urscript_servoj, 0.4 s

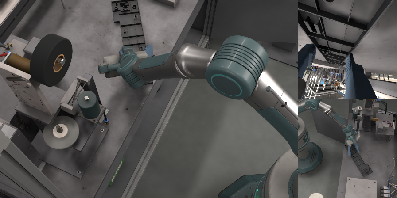R joints 6 49 89 94 -31 -56, 761 -203 823, 48 -57 -67, 81 59 8, 79. Torso joints 83. Camera 329 428 1968, 22 -39 -89, -90 -43 -3
servoj([0.1027, 0.8555, 1.5587, 1.6474, -0.5416, -0.9778])
rq_move(32)
set_torso([0.083])

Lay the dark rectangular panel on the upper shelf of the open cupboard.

servoj([0.1036, 0.8626, 1.5583, 1.6390, -0.5404, -0.9683])
rq_move(0)
